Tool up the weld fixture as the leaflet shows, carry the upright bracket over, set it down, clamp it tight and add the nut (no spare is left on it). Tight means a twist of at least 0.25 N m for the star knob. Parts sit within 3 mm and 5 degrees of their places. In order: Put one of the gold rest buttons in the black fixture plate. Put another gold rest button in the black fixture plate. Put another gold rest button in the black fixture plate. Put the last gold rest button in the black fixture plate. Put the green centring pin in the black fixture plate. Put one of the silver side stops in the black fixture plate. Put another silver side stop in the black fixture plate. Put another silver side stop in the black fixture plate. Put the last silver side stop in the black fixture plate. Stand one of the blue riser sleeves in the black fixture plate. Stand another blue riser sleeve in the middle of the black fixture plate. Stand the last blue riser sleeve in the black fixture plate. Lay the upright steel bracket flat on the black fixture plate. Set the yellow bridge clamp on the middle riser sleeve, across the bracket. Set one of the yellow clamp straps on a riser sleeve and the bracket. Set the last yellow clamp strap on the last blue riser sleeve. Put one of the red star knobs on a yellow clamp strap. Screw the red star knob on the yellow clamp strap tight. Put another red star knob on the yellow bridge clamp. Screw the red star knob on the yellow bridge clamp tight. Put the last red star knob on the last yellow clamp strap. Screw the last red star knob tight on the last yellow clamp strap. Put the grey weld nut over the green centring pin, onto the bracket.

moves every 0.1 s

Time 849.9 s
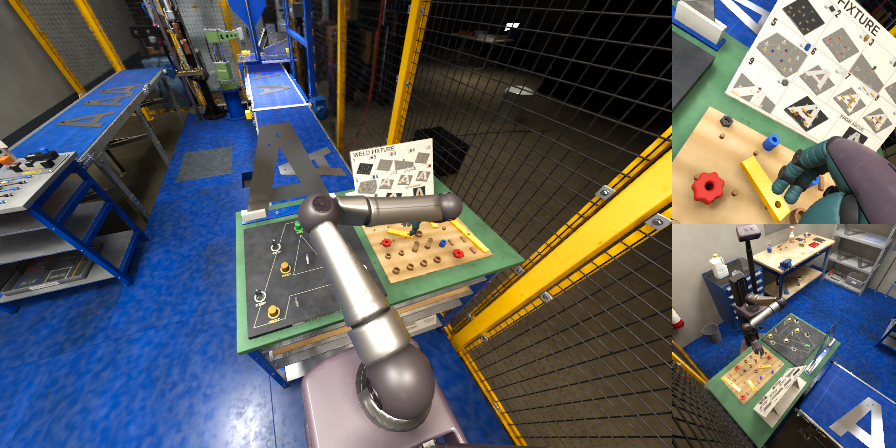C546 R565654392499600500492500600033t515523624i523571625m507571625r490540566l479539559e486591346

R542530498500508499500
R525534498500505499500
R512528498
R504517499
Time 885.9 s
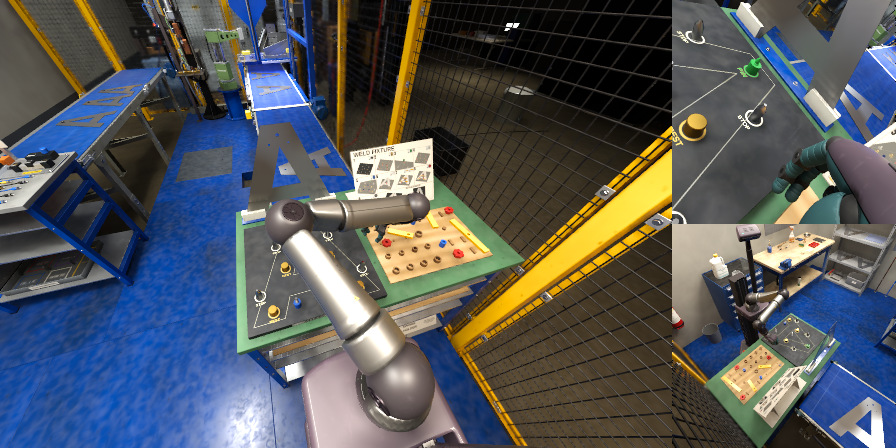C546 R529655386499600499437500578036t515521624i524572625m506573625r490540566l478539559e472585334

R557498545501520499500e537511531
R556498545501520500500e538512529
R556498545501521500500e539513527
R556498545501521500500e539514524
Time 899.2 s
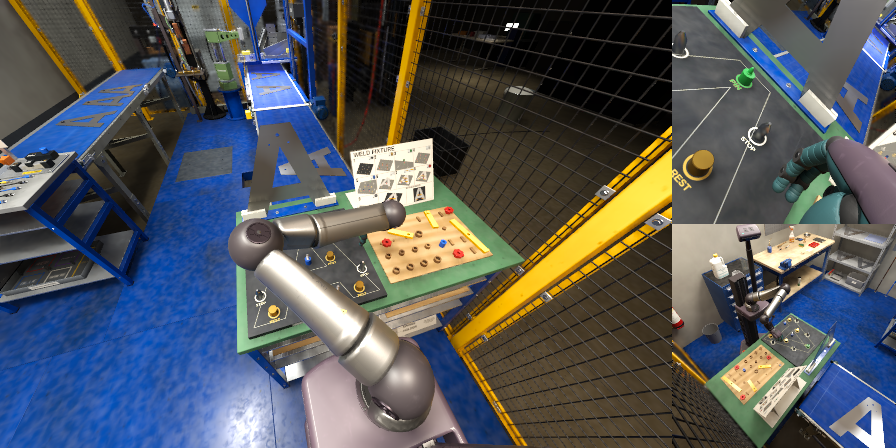C546 R516655382499600500450499586037t515521624i524573625m506572625r490540566l479539559e457584317

R571498511500512500500e540503547
R571498511500512499500e542503544
R571498512500512499500e545504542
R571498512500511500500e547503539
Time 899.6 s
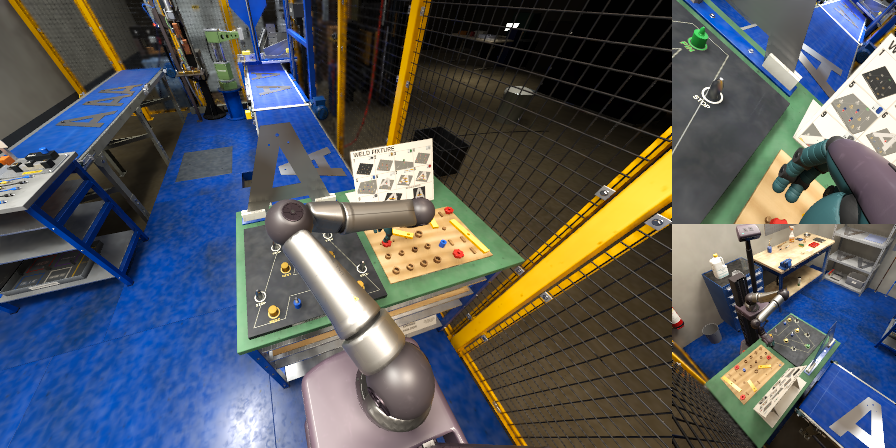C546 R538655386500600500462500592037t515521624i524573625m506572625r490540566l479539559e470585332

R571498511500512500500e549507537
R571498511500512500500
R571498511500512500500
R571498511500512500500
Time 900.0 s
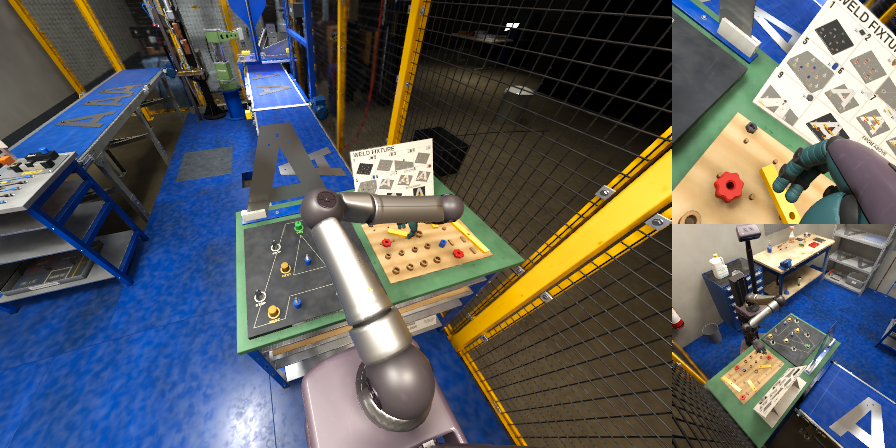C546 R561654390499600499474500597037t515521624i524573625m506572625r490540566l479539559e487586344

R571498511501511499500e552508523
R570498511501512499500e554512521
R570498511501512499500e554513518
R569501511500512500500e554513515
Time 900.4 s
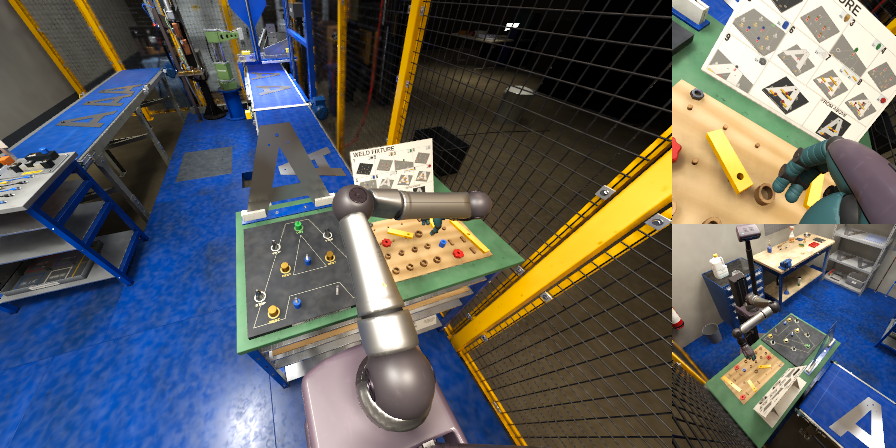C546 R584654394500600500487500599037t515521624i524573625m506572625r490540566l479539559e504589351

R568506511500511500500e555514512
R559518509500510500500e549519510
R547531507501508499500
R531539504501505499500
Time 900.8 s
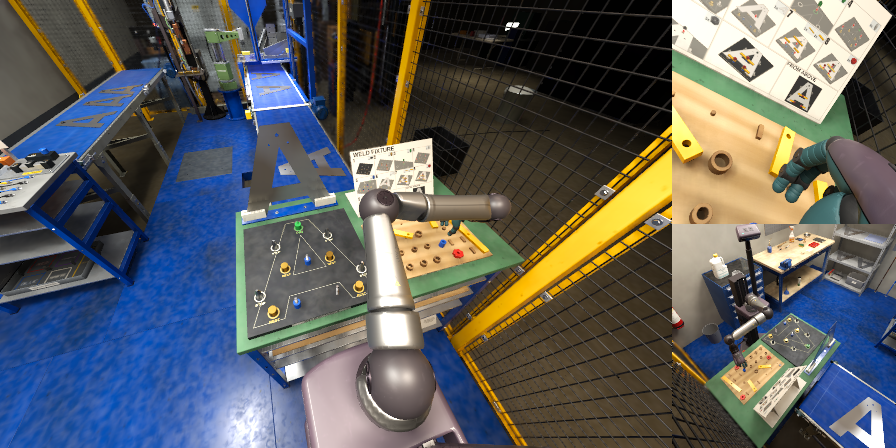C546 R601659397499600499497501600037t515521624i524573625m506572625r490540566l479539559e521595355

R516539502501503499500
R507530500
R501518499
hold
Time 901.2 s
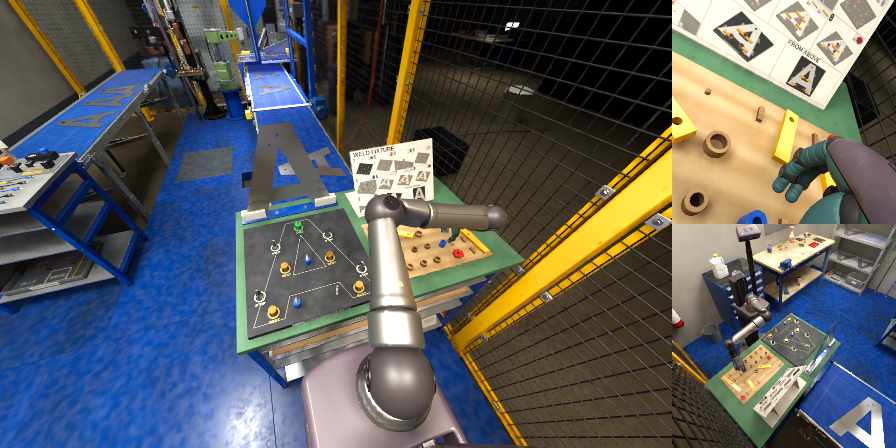C546 R605670398500600500499500600037t515521624i524573625m506572625r490540566l479539559e525600356

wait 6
R499499499
hold
hold
R499511498
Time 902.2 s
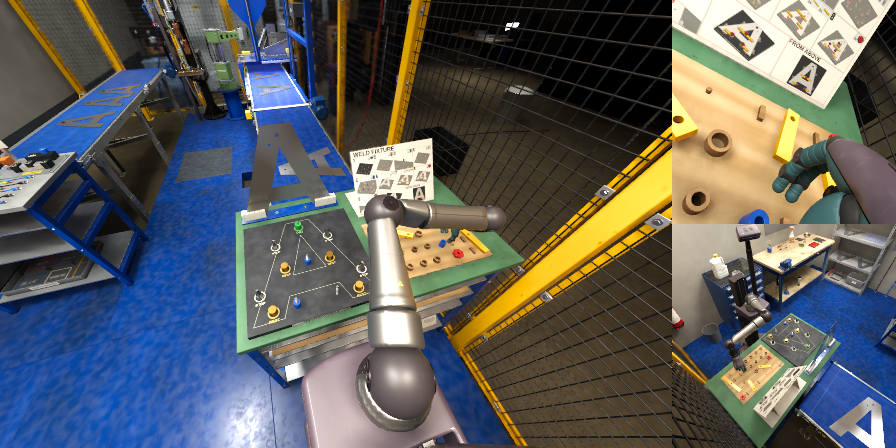C546 R605670398500600500500500600037t515521624i524573625m506572625r490540566l479539559e525601356

R498522497
R498531497e502518503
R499530498e502519503
R500521498
